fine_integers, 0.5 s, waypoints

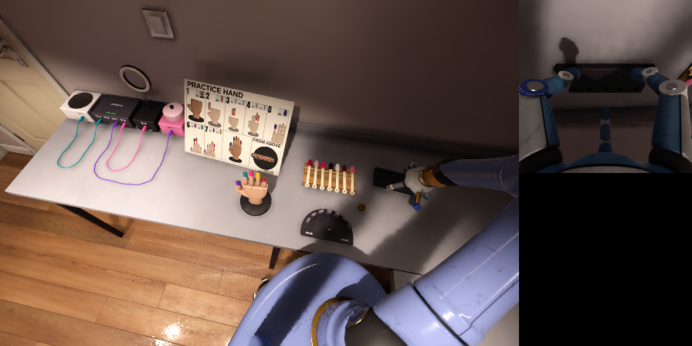R 635 -42 59, 36 10 -93, 21 96 19, 83, tips 0 -50 146, 42 25 146, -43 25 146. Base. Head 33 59. Camera -3 188 825, 43 28 -86, 54 -84 0
63543,-4196,5884,3492,27604,2087,8281,0,-4978,14616,4249,2458,14648,-4277,2464,14649,0,0,0,5764,10317

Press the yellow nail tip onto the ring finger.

64255,-3884,2932,3532,27653,2096,8327,0,-4993,14616,4216,2432,14641,-4302,2478,14651,0,-8,-3,5645,10302
